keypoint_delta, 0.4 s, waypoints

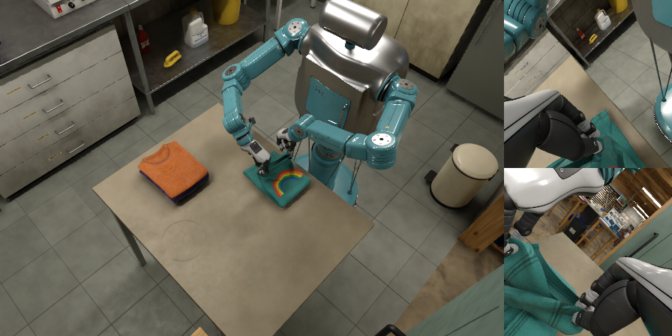R 73 1259 876, 13 98 -13, 70 -19 -69, 0, tips 15 31 124, 21 45 124, 4 46 125. L 175 1260 974, 14 98 -13, 71 -19 -68, 0, tips 15 -38 125, 22 -52 126, 4 -52 125. Base. Camera 1381, 2 82 57, 100 -2 0

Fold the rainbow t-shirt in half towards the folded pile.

R463541540532491469531484471t503531487i497482490m501490495 L464541541529484469531491468t505465483i497524489m500509495 B500501500
